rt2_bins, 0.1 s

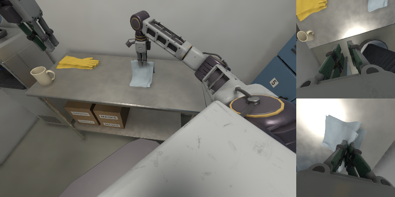R 632 -425 918, 0 -2 -100, 71 -70 1, 6. L 656 -29 1152, 11 -10 -99, -70 -71 0, 22. Camera 88 -49 1371, 50 -39 -77, -61 -79 0

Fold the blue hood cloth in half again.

0 135 120 138 121 121 127 244 128 128 128 128 128 128 206
